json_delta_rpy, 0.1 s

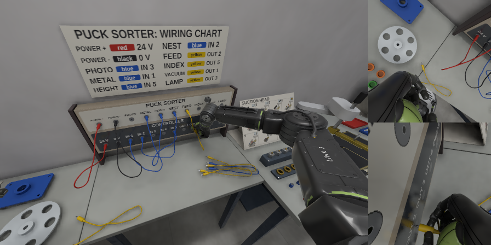R 636 -247 129, 53 54 -66, -3 -76 -64, 1, tips 17 34 106, 19 54 109, 7 45 63, -10 42 56, -22 42 51. L 348 299 327, -4 -87 -49, -37 -44 82, 14, tips 17 -26 106, 17 -68 108, 7 -44 74, -10 -40 66, -21 -39 59. Base. Head -17 36. Camera 106 -25 608, 77 -24 -59, -29 -96 0

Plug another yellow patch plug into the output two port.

{"right": {"position": {"x": 2.3, "y": 1.3, "z": 1.1}, "grip": 0.00}, "left": {"position": {"x": -0.5, "y": -0.1, "z": 0.2}}}
